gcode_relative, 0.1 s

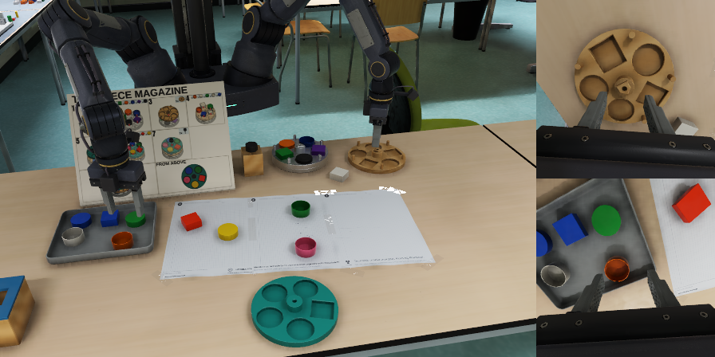R 614 -266 100, -1 1 -100, 42 91 0, 59. L 413 453 72, 0 0 -100, 87 -50 0, 50. Base. Camera 1547 -141 722, -83 19 -53, 24 97 -3

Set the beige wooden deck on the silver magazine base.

T1 G91 G1 X1.1 Y-5.2 Z-9.5
T2 G91 G1 X0.0 Y-0.3 Z0.2
